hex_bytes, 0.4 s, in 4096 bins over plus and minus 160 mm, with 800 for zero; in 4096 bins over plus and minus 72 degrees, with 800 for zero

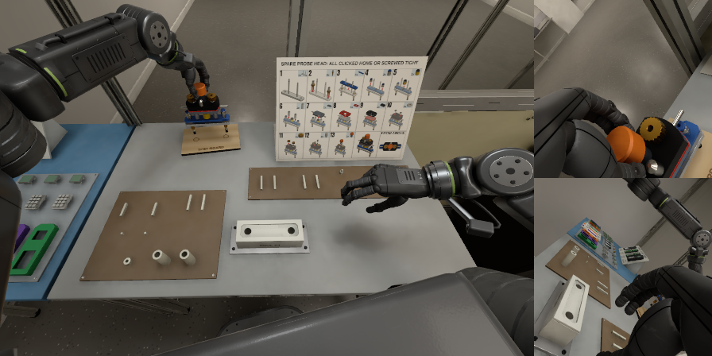R 182 370 209, -41 91 7, -89 -42 16, 48, tips 13 9 104, 20 69 105, 5 70 105, -8 34 56, -18 32 50. L -186 333 544, 0 100 -1, -31 -1 -95, 26, tips 12 -20 104, 21 -58 105, 5 -59 105, -8 -34 48, -17 -32 45. Base. Head -13 53. Camera 535, 0 80 59, 100 0 0

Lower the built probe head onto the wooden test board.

80080080080080080067E80080080080080080080080080080080080080080080072D73F9377FC8057EDDB5800800800800800800800800800800800800800800800800800800800800
